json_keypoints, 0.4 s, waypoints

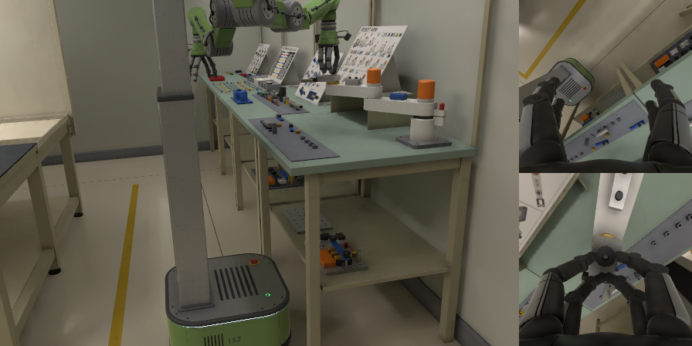R 488 177 1023, 0 0 -100, -65 -76 0, 24, tips 18 -19 146, 18 20 146, -18 5 146, -18 -6 146. L 22 539 992, 0 0 -100, 68 73 0, 126, tips 18 74 147, 18 -74 147, -18 -74 147, -18 74 147. Base. Camera -147 -1569 1196, 18 94 -30, 98 -20 -4
{"right": {"points": [488.0, 176.8, 1142.9, 502.5, 193.1, 1022.9, 474.0, 160.1, 1022.9], "thumb": [18.2, -19.3, 145.9], "index": [18.4, 20.4, 145.8], "middle": [-18.4, 4.7, 146.2], "ring": [-18.4, -5.7, 146.3]}, "left": {"points": [21.4, 539.5, 1111.9, 71.8, 592.3, 991.9, -28.3, 485.9, 992.0], "thumb": [18.4, 74.0, 146.6], "index": [18.4, -74.1, 146.5], "middle": [-18.4, -74.1, 146.5], "ring": [-18.4, 74.0, 146.6]}, "base": [0.0, 0.0, 0.000]}

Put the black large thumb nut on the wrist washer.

{"right": {"points": [502.7, 182.5, 1141.8, 517.1, 181.4, 1021.9, 488.3, 183.1, 1021.8], "thumb": [18.4, -7.0, 141.1], "index": [18.4, 2.2, 138.9], "middle": [-18.4, -15.9, 135.3], "ring": [-18.4, 14.2, 135.3]}, "left": {"points": [21.8, 539.5, 1111.9, 72.1, 592.3, 991.9, -27.9, 485.8, 992.0]}, "base": [0.0, 0.1, 0.000]}
